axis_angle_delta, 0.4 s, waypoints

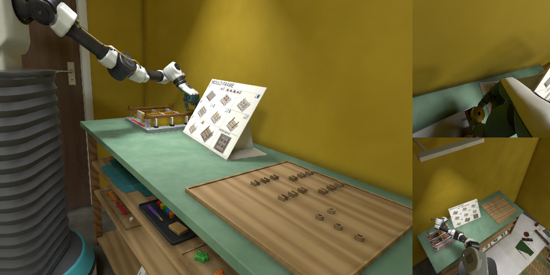R 391 -711 878, -1 0 -100, -32 -95 0, 14, tips 17 27 124, 15 67 126, 6 45 63, -10 42 56, -22 41 51. Base. Camera -1048 -720 1126, 96 -5 -27, -4 -100 5

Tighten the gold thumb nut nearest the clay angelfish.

position: 0.0 -0.1 -0.1; rotation: 0.00 0.00 1.00 34.7; gripper: 2.1; thumb: -0.2 -0.5 0.0; index: 0.0 0.5 -0.1; middle: 0.0 -0.2 0.8; ring: 0.0 -0.1 0.6; little: 0.0 -0.1 0.4
base: 0.0 0.0 0.0
